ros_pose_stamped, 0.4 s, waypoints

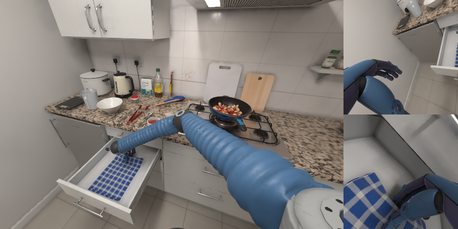R 832 -54 631, 0 1 -100, 70 -71 -1, 32, tips 15 -5 142, 23 41 141, 6 42 141, -9 32 70. L 500 423 1097, 0 0 -100, -99 -17 0, 116, tips 15 27 139, 23 -111 142, 6 -111 142, -10 -112 137. Camera 84 -35 1463, 75 -38 -54, -45 -89 1
right_pose: {position: {x: 0.8323, y: -0.0544, z: 0.6309}, orientation: {x: -0.926, y: -0.378, z: 0.000, w: 0.004}}
right_gripper: {position: 0.0321}
right_thumb: {thumb_x: 0.0146, thumb_y: -0.0052, thumb_z: 0.1416}
right_index: {index_x: 0.0234, index_y: 0.0414, index_z: 0.1412}
right_middle: {middle_x: 0.0061, middle_y: 0.0422, middle_z: 0.1412}
right_ring: {ring_x: -0.0089, ring_y: 0.0317, ring_z: 0.0700}
left_pose: {position: {x: 0.4997, y: 0.4231, z: 1.0971}, orientation: {x: -0.764, y: 0.645, z: -0.001, w: 0.001}}
left_gripper: {position: 0.1162}
left_thumb: {thumb_x: 0.0152, thumb_y: 0.0268, thumb_z: 0.1388}
left_index: {index_x: 0.0230, index_y: -0.1109, index_z: 0.1422}
left_middle: {middle_x: 0.0060, middle_y: -0.1109, middle_z: 0.1421}
left_ring: {ring_x: -0.0105, ring_y: -0.1116, ring_z: 0.1374}

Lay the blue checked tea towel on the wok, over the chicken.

right_pose: {position: {x: 0.8312, y: -0.0551, z: 0.6273}, orientation: {x: -0.926, y: -0.378, z: 0.000, w: -0.001}}
right_gripper: {position: 0.0000}
right_thumb: {thumb_x: 0.0168, thumb_y: 0.0481, thumb_z: 0.1444}
right_index: {index_x: 0.0165, index_y: 0.0250, index_z: 0.1326}
right_middle: {middle_x: 0.0047, middle_y: 0.0241, middle_z: 0.1308}
right_ring: {ring_x: -0.0089, ring_y: 0.0327, ring_z: 0.0630}
left_pose: {position: {x: 0.4996, y: 0.4234, z: 1.0970}, orientation: {x: -0.764, y: 0.645, z: -0.001, w: 0.000}}
